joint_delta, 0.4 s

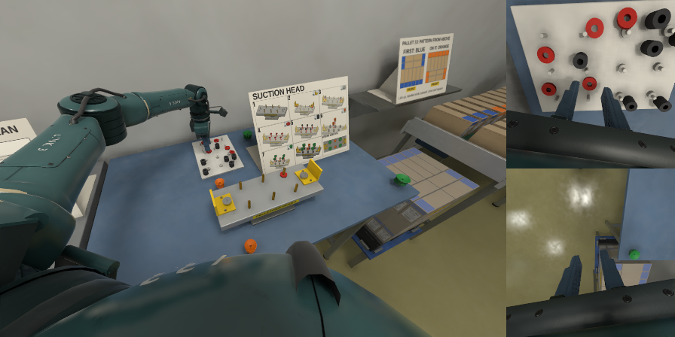R joints 120 73 -92 100 -76 115 -110, 391 -401 1162, 0 0 -100, 64 77 0, 29. L joints 87 35 -104 48 -81 77 -56, 605 352 896, 0 0 -100, -92 -39 0, 34. Torso joints 411. Base. Head 15 46. Camera 107 21 1340, 67 18 -72, 26 -97 0

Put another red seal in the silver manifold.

L475490501479499479489500
